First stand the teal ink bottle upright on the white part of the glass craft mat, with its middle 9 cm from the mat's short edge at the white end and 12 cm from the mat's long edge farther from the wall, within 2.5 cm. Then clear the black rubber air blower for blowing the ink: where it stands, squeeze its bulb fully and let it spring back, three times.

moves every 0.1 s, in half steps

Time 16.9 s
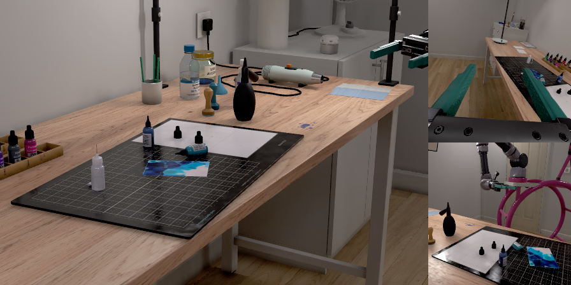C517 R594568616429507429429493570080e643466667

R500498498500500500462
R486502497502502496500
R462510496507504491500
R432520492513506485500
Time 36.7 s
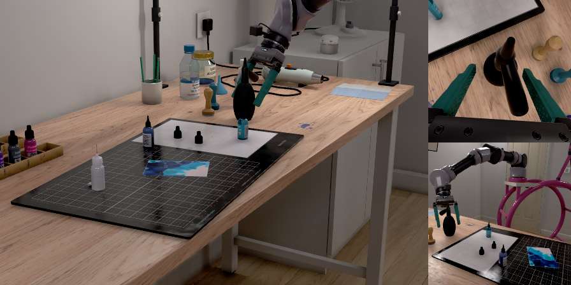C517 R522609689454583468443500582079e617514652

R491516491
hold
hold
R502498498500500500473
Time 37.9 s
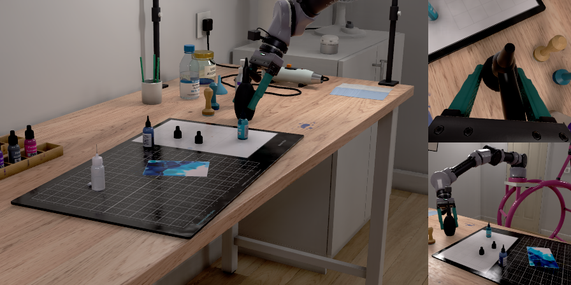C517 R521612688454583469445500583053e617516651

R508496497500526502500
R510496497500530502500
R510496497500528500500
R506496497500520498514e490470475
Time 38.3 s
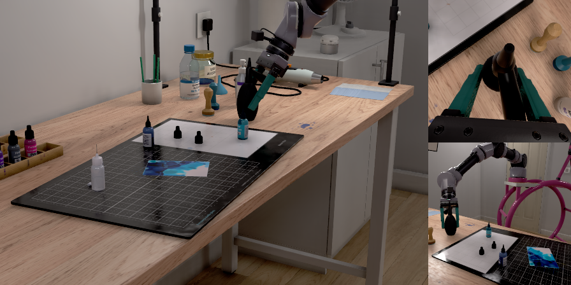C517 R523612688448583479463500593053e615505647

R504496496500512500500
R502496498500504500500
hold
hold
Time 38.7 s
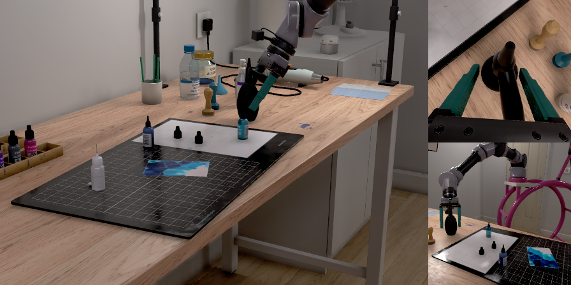C517 R523611688447583481466500594067e614503645

R502498498
hold
hold
R502498498500494500500
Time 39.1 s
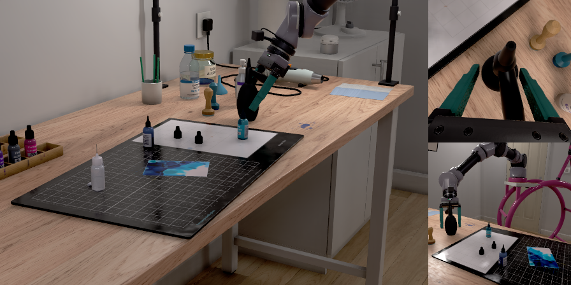C517 R523611688448583481466500594067e614503645

R502498498500486500500
R504498498500478500500
R504496498500474500500
R504496496500472500500
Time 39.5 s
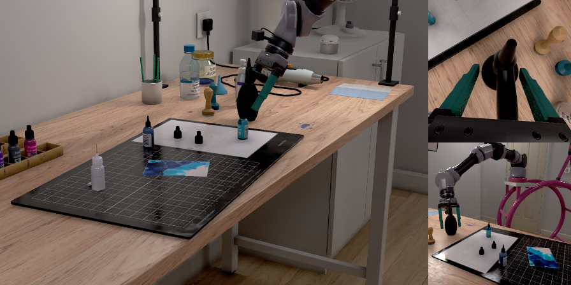C517 R523612688451583473452500588067e616508648

R502496496500472500500
R502496498500478502500
R504498498500484500500
R502496496
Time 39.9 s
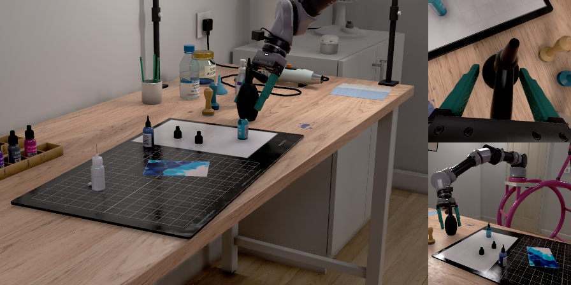C517 R524612687456583466439500580067e617515652

R502496498500496500500
hold
R502498498500500500460
R500496498500500500460
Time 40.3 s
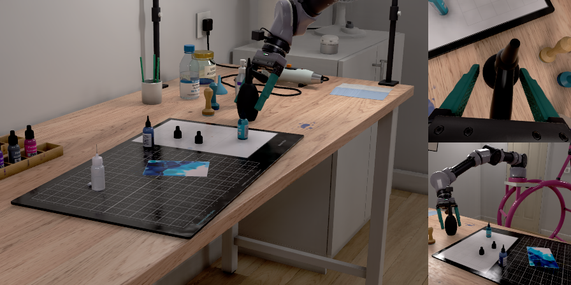C517 R524612687456583466439501579067e618516652

R500496498500500500460
hold
R502498500502500502460
R502498500502500502490
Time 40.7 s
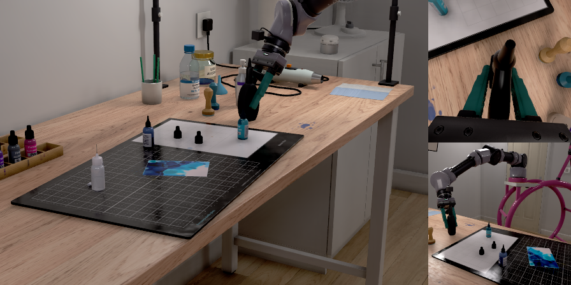C517 R524611687456583466439500579031e618516652

R502498498500500500490
R502498498500500500490
R502498498500500500490
R502498498500500500490
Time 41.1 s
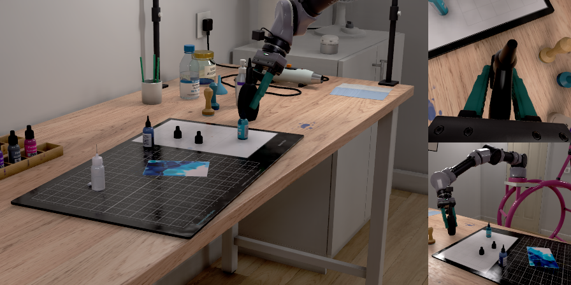C517 R524611687456583466439500579030e618515652

R500498500500500500490
hold
hold
hold
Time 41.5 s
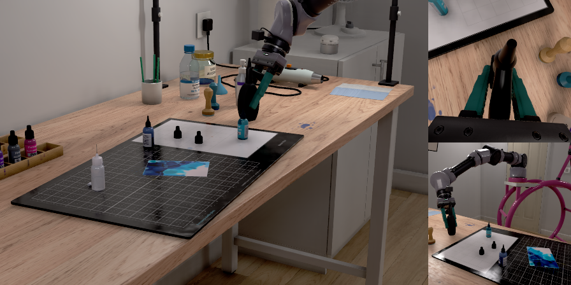C517 R524612687456583465439500579029e618516652

hold
hold
R502498498500500500539
hold
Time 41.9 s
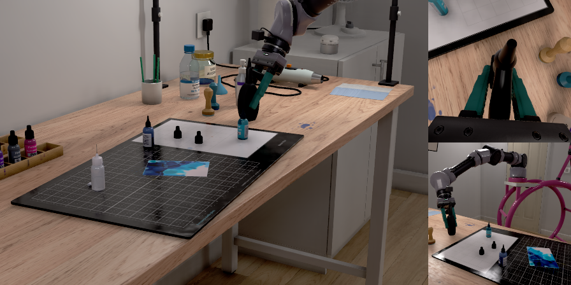C517 R524612687456583465439500579029e618516652

hold
hold
hold
hold
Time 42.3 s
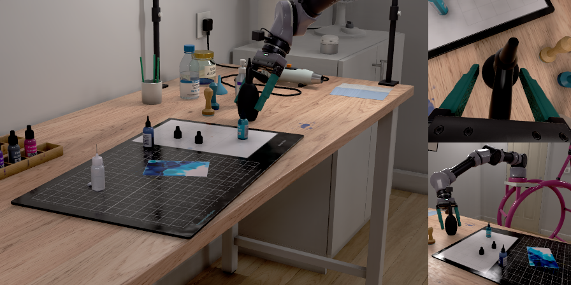C517 R524612687456583465439500579068e618516652

R500496498502500500460
R500496498502500500460
R500494498500500500460
hold
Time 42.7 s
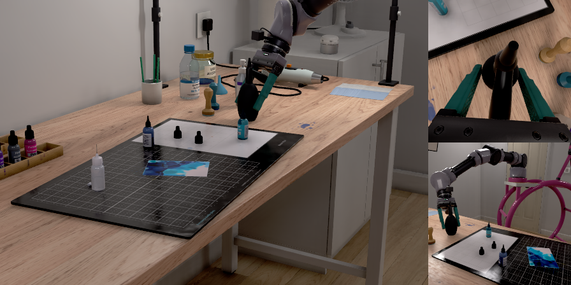C517 R523612687456583466439500579045e618516652

R502496500500500500460
R502496498500500500490
R502496498500500500490
R502496498500500500490
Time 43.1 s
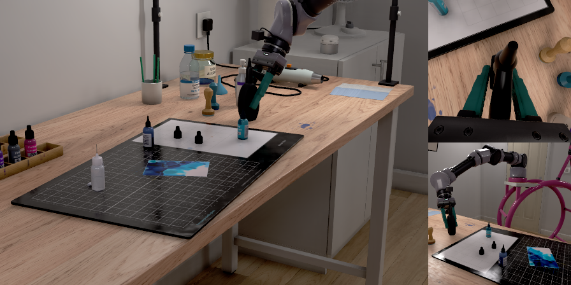C517 R524612687456583466439500579030e618516652

hold
R500496500500500500490
R500496500500500500539
R502498498
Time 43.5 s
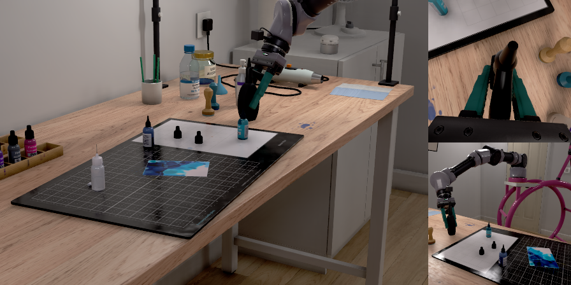C517 R523612687456583466439501579029e618516652

hold
hold
hold
hold
R502496500500500502460
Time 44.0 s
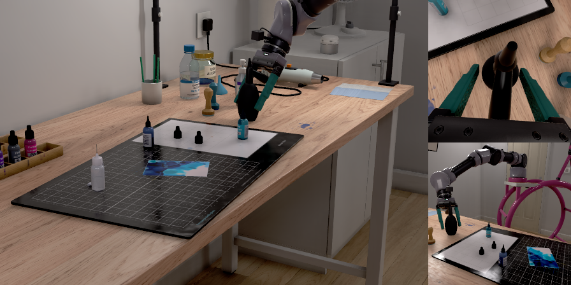C517 R524612687456583466439501579068e618516652

R502496500500500502460
R502496500500500500460
hold
hold
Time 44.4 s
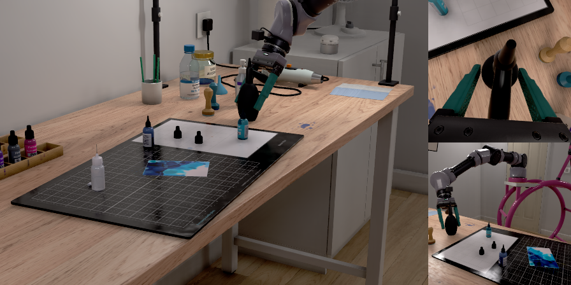C517 R524611687456583465439501579048e618516652

R500498498502500500460
R500498498502500500490
R502498498500500500490
R502498498500500500490
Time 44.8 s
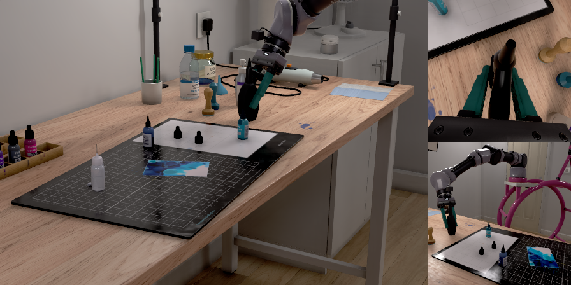C517 R524611687456583466439500579031e618516652

hold
R500498498500500500490
R500498498500500500490
R502498498500500500490
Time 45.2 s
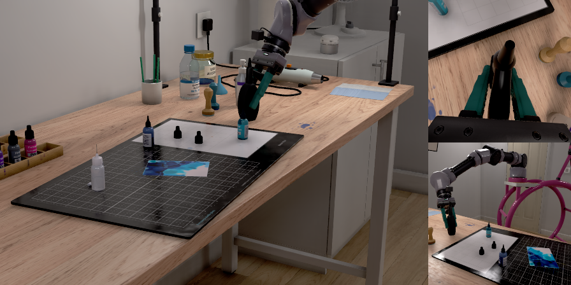C517 R524611687456583466439500579029e618516652

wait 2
R502498498500500500540
R502498498500500500540
R502498498500500500540
R500498498500500500540
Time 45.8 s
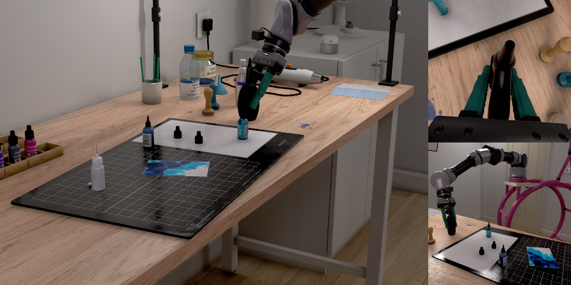C517 R524611687456583466439500579036e618516652

R500498498500500500540
R502496498500500500513
hold
hold
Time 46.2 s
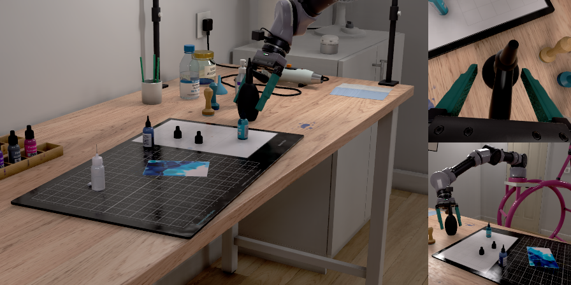C517 R524612687456583466439500579080e618516652

hold
hold
R504488502
R511472507
R519450514
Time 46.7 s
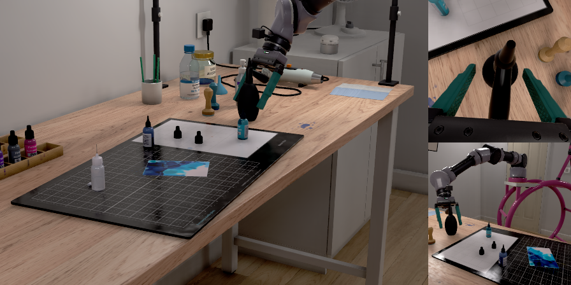C517 R524609688456583466439500579080e618513652

R526432519
R528418521
R528408519
R527408517e509426493
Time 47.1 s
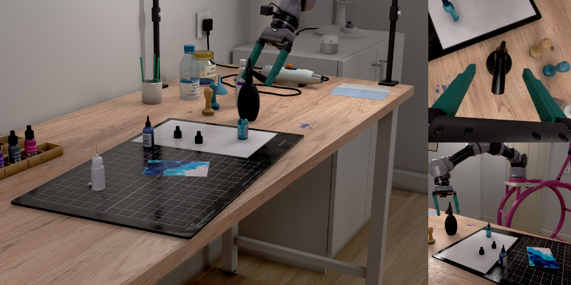C517 R529595692456583466439500579080e619498653

R525412514
R521428512
R515444509
R510466505
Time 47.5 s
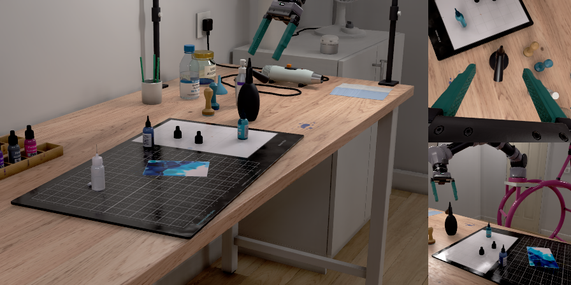C517 R533581695456583466439500579080e621486652

R504482500
hold
hold
hold
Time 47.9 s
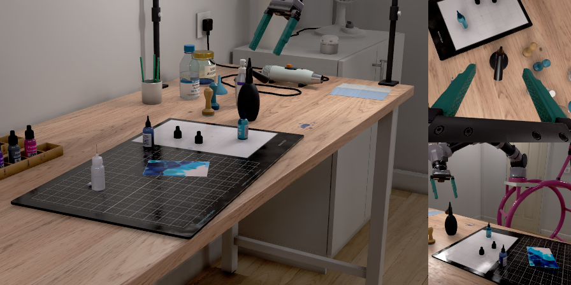C517 R534578695456583466439500579080e622485652

hold
hold
hold
hold
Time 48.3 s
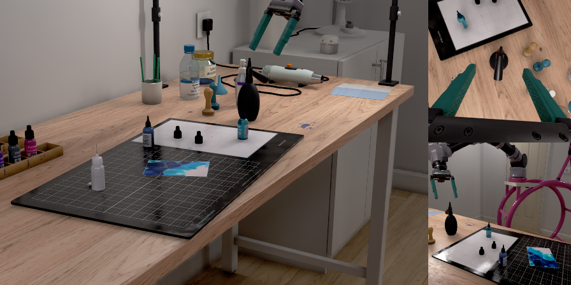C517 R534578695456583466439500579080e622485652

hold
hold
hold
hold
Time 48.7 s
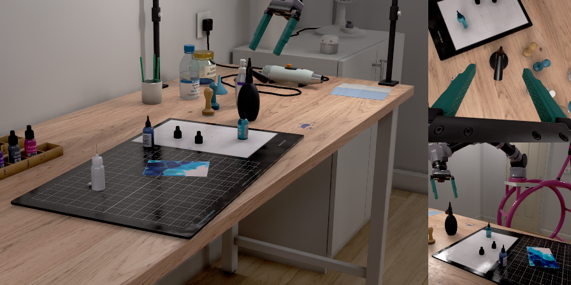C517 R534578695456583466439500579080e622485652

done
